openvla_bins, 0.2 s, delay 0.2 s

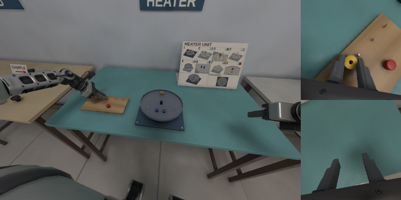R 405 59 370, 13 20 97, 97 16 -16, 45. L -294 -22 631, 52 42 74, 42 63 -66, 23. Base. Head 17 44. Camera 1255, 0 -72 -70

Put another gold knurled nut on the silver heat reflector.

128 128 128 128 128 128 106 149 121 108 128 125 125 0 128 128 128 128 128
